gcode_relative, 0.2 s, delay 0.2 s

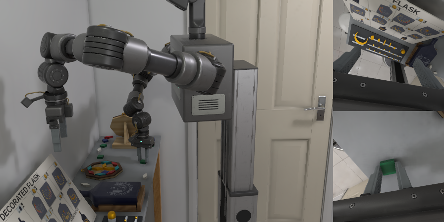R 263 -360 21, 0 0 -100, 89 -45 0, 28. L 531 291 395, 0 0 -100, 0 -100 0, 110. Base. Camera 309 1408 814, -9 -95 -29, -99 10 -3

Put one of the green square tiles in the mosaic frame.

T1 G91 G1 X0.9 Y-0.5 Z16.1 A0.0 B0.0 C0.0 S23.4
